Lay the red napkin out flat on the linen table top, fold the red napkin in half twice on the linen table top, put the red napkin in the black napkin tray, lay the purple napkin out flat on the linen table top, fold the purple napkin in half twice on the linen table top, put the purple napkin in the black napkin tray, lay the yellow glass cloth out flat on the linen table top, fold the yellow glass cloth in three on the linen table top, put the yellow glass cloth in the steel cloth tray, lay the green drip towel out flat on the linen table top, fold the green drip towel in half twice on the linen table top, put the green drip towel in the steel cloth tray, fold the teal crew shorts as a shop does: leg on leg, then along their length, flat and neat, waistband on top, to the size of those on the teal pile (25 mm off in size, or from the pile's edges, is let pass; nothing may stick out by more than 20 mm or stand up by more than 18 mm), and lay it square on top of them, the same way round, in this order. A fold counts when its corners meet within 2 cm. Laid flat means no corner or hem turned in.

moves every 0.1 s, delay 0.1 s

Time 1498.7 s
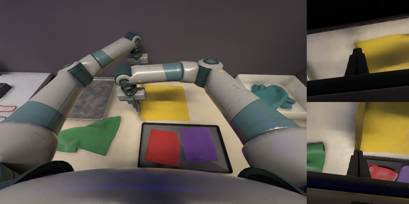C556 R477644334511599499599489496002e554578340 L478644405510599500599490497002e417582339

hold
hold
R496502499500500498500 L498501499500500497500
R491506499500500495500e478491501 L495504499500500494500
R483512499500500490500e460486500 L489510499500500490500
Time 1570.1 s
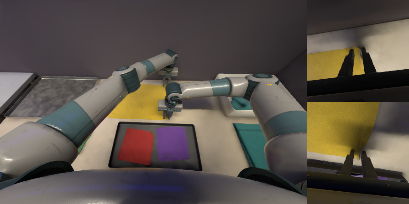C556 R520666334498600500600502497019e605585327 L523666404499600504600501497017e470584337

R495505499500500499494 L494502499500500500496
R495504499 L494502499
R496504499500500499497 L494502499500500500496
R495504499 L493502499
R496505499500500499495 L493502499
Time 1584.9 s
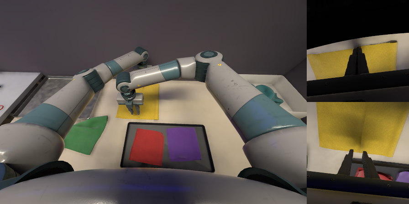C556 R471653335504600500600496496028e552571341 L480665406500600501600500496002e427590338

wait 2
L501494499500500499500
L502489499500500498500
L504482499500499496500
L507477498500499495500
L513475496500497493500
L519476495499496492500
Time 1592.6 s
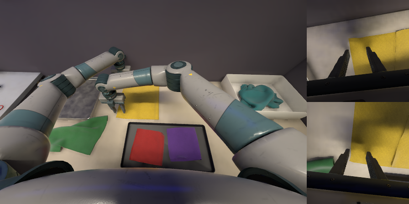C556 R443664342502600500600498496051e525577334 L445664401501600500600499496051e397590330

L500507499
hold
hold
hold
R501503499500500501494 L501502498500500500492
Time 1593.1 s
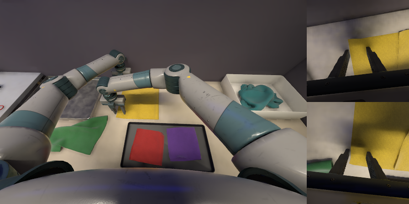C556 R442667343502600500600498496052e523579334 L445667401501600500600499496052e398592330

R502503499500500501489 L501502498500499500490
R503503499 L502502498500499501495
R504503500500500501492 L503502498499500501490
R505503500 L504502498
R506503499500500501495 L504501498499500501497
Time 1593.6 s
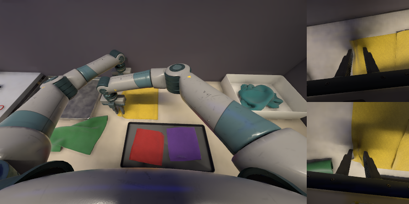C556 R443667343502600500600498496033e524579334 L445667401502600500600498496032e398592330

R507503499 L505502498
R506503499500500501495 L505502498500500500494
R507503499 L505502498
R506503500500500500495 L505502498500500500496
R507503500 L505502498
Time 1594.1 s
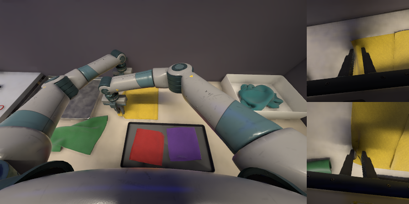C556 R445667343501600500600499496018e526579335 L447667401502600500600498496018e399592330

R507503500500500500495 L505502498500500501494
R507503500 L505502498
R507503500500500500496 L505501498499500500495
R507503499 L506501498499500500500
R507503499500500500495 L506502498
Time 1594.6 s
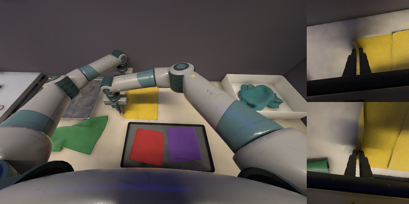C556 R446667343501600500600499496009e528579335 L448667401501600500600499496008e400592330

R507503499 L506501498
R507503499 L506501498
R506503499
R505503499 L504502498
R504503499500501500490
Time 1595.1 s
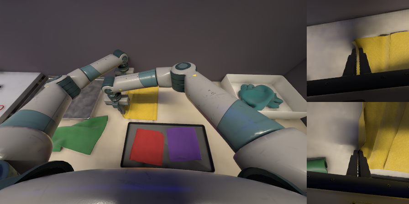C556 R448666342501600500600499497004e530579336 L450667401501600500600499496008e401592331

L502501498
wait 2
R503502499
R503498499 L501497499
R504492500 L502491499500500501500
R506483499500500501500 L505482499500500502500e502490506
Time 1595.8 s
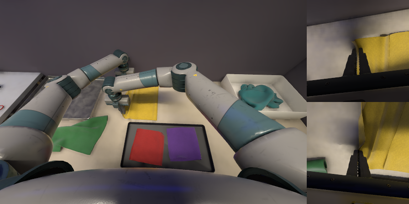C556 R448666342501600500600499496003e530579336 L450666400501600500600499496006e401592331

R508474499500500502500 L508474498501500503495
R513469498501500504500 L513469498501500504500
R517468498501500505500 L517468497500500504500
R520470498500500506500 L521468498500500506500
R523472498500500508500 L523471498501500508500
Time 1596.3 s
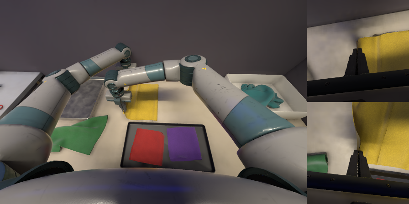C556 R453655342496600501600504496003e538573339 L455655400497600500600503496003e402587333

R525475498500500509500 L526474498502500510500
R527478498500500510500 L527478497502500510500
R529481497500500511500 L530480497503500511500
R531484497500499512500 L531484496503500512500
R532489496500500512500 L532488497504499513500
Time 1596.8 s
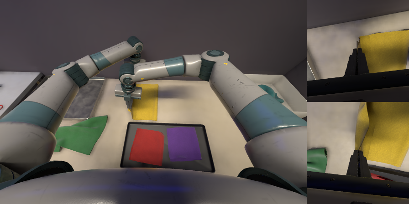C556 R463646342483598501598517496003e556570342 L465646399483599503599517497003e413581338

R532494497500500512500 L533493497504499512500e547491510
R532501496500500512500 L533500497504499512500
R532507497500500511500 L533506497504500511500
R531513497500500511500 L532512497504500511500
R530516497500500510500 L531515498504499510500
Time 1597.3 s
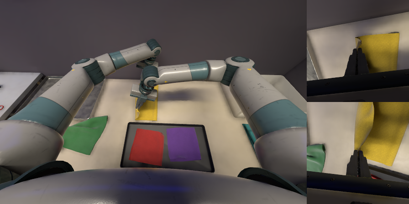C556 R477647341465594502594535496003e585576337 L479647399465593508594535499003e434580342

R528519497500500510500 L529517498504499509500
R526520497500500509500 L526518498504499508500
R521518498500500507500 L521517497504500507500
R516515498501500505500 L516514498503500505500
R509510498 L509509498
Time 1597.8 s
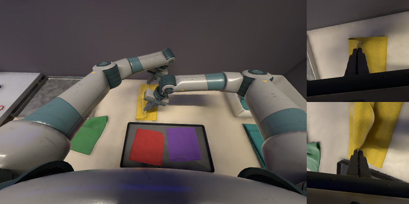C556 R486654340455589501589545496003e599583330 L489653398455589511589545502003e449582341

L504505499501500501500
hold
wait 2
R500499499
hold
L498499498
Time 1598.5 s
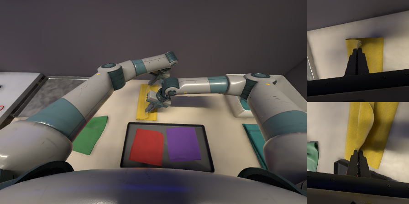C556 R488656340453588502588547496003e603585328 L491655398454588512589546502003e454584340

R499499499
L498499499
hold
L499499499
hold
hold
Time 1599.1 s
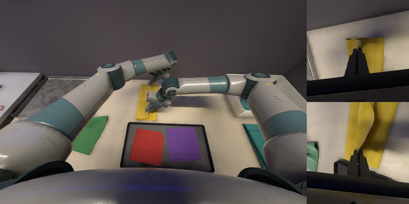C556 R488656340453588502588547496003e603585328 L491655398454588512589546502003e453584340

hold
R504505499500500503500 L503505498500500503500
R508510499500500505500 L508510498500499505500
R512515499500500507500 L513515498501499507500
R513516499501500508500 L513515498501499507500
R510512498 L509511498501500505500
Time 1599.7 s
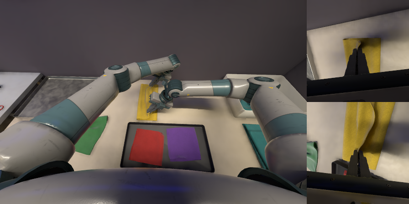C556 R491659340449586502586551496003e607588325 L493659398449585512586551503003e460585339

hold
hold
hold
hold
hold
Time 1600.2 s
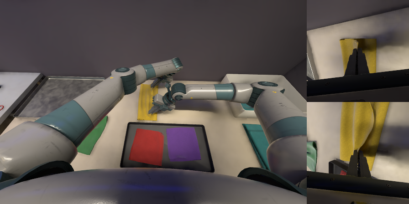C556 R493662340445584502584555497003e611591321 L495661398446583512584554503003e467586337

hold
R499499499
R498499499
hold
R498499499
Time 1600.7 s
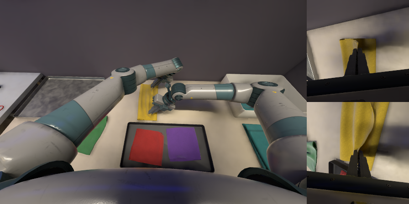C556 R493662340445584502584555497003e611591321 L495661398446583512584554503003e467586337

hold
hold
R498499499500500497514 L499499499500500497514
R498499499499500493522 L498499499500501493522
R501499499499500487500 L501499498499501487500
R506499499499500481500 L506499498499502482500e460501508
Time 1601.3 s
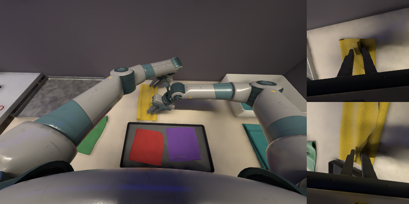C556 R492662340448585502585552497025e609590323 L495661398448585512586552503025e464586337

R514500498499500477500 L514499498499502478500
R520500498499500476500 L520499498499503476500
R526500498499500477500 L526499497499503477500
R528499498499500478503 L528498497499503478503
R524494498499500481500 L524494497499502482500
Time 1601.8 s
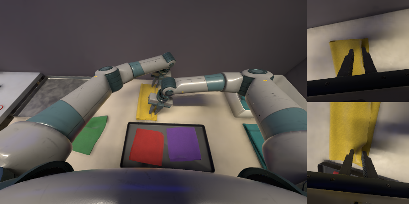C556 R498662340474597501597526496025e599581331 L501661398475596513597525499025e449587340

R517489498500500485500 L515489498499502485500
R509482499500500490500 L508482498500501490500
R504478499500500493500 L503477499500501493500
R501477499 L501477499
R500481498500500497500 L500481499500500498500
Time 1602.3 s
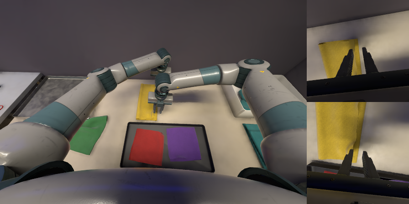C556 R505657340494600501600506496028e592574335 L508657397495599513600506497028e442588340

R500488499
R499494499 L499494499500500499500
L499497499
hold
hold
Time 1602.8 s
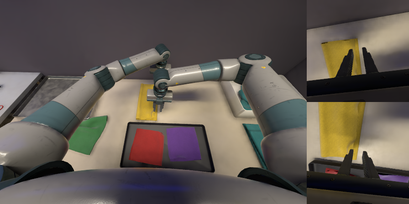C556 R505652339497600500600503496028e591570337 L508652397497599512600503497028e440587340

hold
R499499499500503500504 L499499499500504500505
R499500500500507500500 L497499499499508501504e499495501
R498500501499513500500 L494498499499514501500
R498500502499518500500 L492497499499518501500
R497500502500521500500 L491497498498521501500
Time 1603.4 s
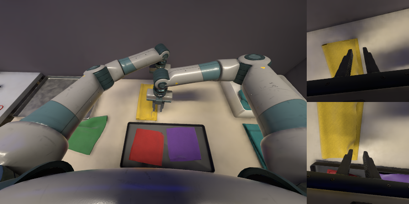C556 R505652340497600500599503489032e591571337 L507652397497599512599504489032e439586341

R497500501500523499504 L490498499498522501505
R497500501500523499500 L491498498498522501500
R497499502500523500500e496502501 L491498498498522501500
R497500502500522500500 L491497498498523501500
R497500502500522500504 L490497498498523501504
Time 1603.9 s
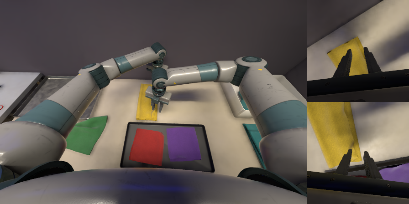C556 R504653341497600501591503459036e589573337 L504651397499600510591505459037e434584341

R497500502500523500500 L490497498499523501500
R497500502500523500500 L490497498499522501500e493493501
R497500502499523499500 L490497498498522501500
R497500502499522499504 L490497499498522501505
R497500501499522500500 L491498498498523501500
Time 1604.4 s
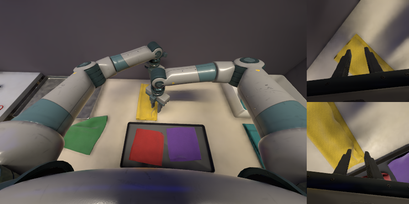C556 R503653342498600501573502431040e588575337 L500651397501600508573505432041e430582341

R497500502500523500500 L491498498498523501500
R497500502500523500500 L491498498498523501500
R497500502500523499505 L490497498498522501505
R497500501500522499500 L489497498499522501500
R497500501500522500500 L489497498499522501500
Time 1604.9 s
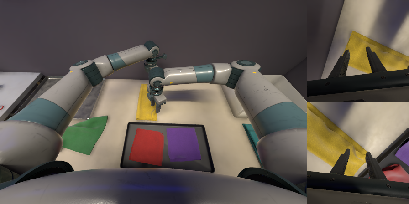C556 R502654343499600500547501412049e586577337 L496650396501600504547503412051e427581341

R497500502500522500500 L490498498499523501500
R498500502500523500504 L491497498498523501504
R498500502500523499500 L491497498498523501500
R498500502500522499500 L490497498498522501500
R497500501500519500500 L491498498499519501500
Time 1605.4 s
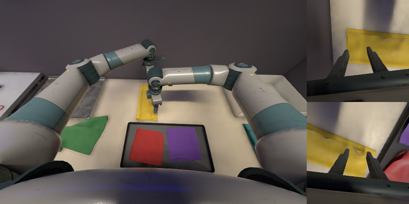C556 R501654344500600500516500401053e585580336 L492650396501600502516501401055e425579341

R498500501500515500500 L493498499499515501500e499494502
R499500500500509500500
R500499500500504500504 L498499499500504500504
L500499499500501500500
R500499499500500500497 L500498498500500500497
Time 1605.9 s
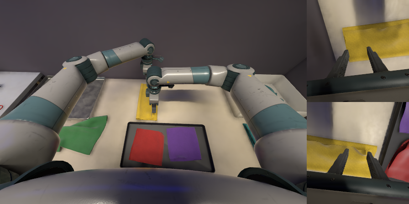C556 R500654345500600500496500400057e584581336 L489649396500600500496500400059e423577342

hold
hold
L500499499
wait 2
R499507499
R499516499
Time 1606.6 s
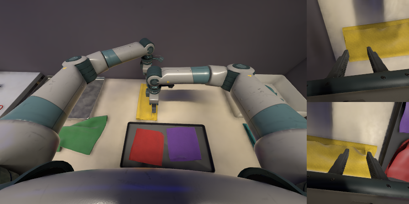C556 R500654345500600500496500400054e584581336 L489649396500600500496500400056e423577342

R499525499
R499529499
R499525499
R500517499
R501509499
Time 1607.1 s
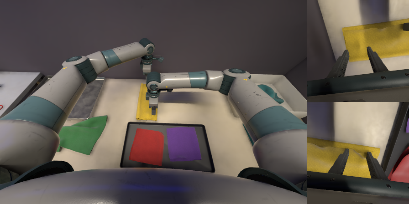C556 R499663345500600500496500400054e583586335 L489649396500600500496500400056e423577342

R501505499
hold
R500502499
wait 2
R501502498500500500505
R501502498500500500510
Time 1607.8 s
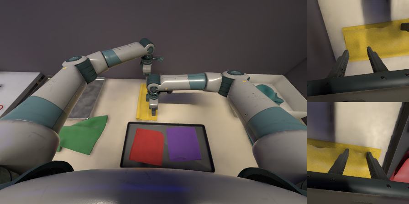C556 R499665345500600500496500400054e583588334 L489649396500600500496500400056e423577342

R501501497
R501501495500500500515
R502502494
R502502494500500500520
R502501494
R502501494
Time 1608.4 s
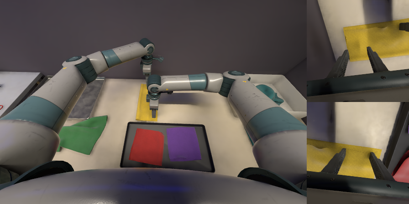C556 R500665344499600500496500400073e584588334 L489649396500600500496500400056e423577342

hold
R501502496
hold
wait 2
R501497498 L500500500
R500492497500500499492 L500501500500500500503
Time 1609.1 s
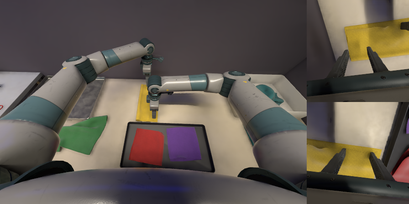C556 R500665343499600500496500400073e584588334 L489649396500600500496500400056e423577342

R498484497 L500504501
R493475495501500500490 L500506502500500500493
R481471488 L500508504
R470472481500500500496 L500509504501500500492
R467477479 L500509504
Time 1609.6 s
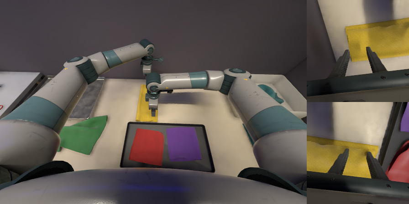C556 R498659341500600500496500400055e582585335 L489651397500600500496500400052e424578342

R471483481 L499507502
R482490488 L499504501
R491495493
hold
hold
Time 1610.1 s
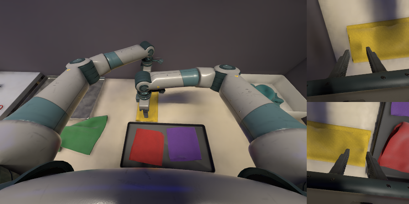C556 R488652335500600500496500400051e573583338 L489653398500600500496500400051e426579342

hold
hold
R503500498500497500497
R506502496499493500491
R510503494498487500500
R514504493497483499494
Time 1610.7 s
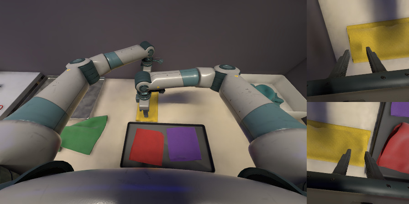C556 R489652335500600499499499400042e573583338 L489654398500600500496500400051e425579342

R516505492496480499500
R516505492496479499494
R517505492496479499500
R517504491496479499493
R517505491496479499500
